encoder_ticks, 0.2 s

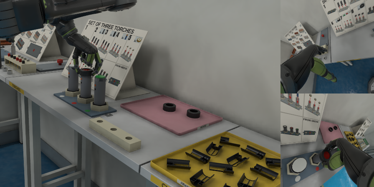R joints 105 34 -111 120 76 -105 149, 416 -193 124, -1 0 -100, 42 -91 0, 39, tips 13 19 124, 24 74 125, 6 73 125, -10 43 56, -22 42 51. L joints 87 67 -77 140 61 -85 72, 390 217 181, 0 -1 -100, -100 0 0, 96, tips 15 12 123, 21 -106 124, 4 -106 125, -13 -107 122, -28 -104 102. Torso joints 383. Base. Camera -523 -881 422, 85 42 -31, 46 -88 7
3242,2437,783,3417,2909,857,3738,39,13,19,124,24,74,125,6,73,125,-10,43,56,-22,42,51,3036,2813,1168,3641,2747,1076,2871,96,15,12,123,21,-106,124,4,-106,125,-13,-107,122,-28,-104,102,383,0,0,2048

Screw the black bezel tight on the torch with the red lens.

3251,2427,768,3404,2930,862,3761,25,21,40,120,22,63,123,5,64,123,-10,42,56,-21,41,51,3036,2813,1168,3641,2746,1076,2871,96,15,12,123,21,-106,124,4,-106,125,-13,-107,122,-28,-104,102,383,0,0,2048
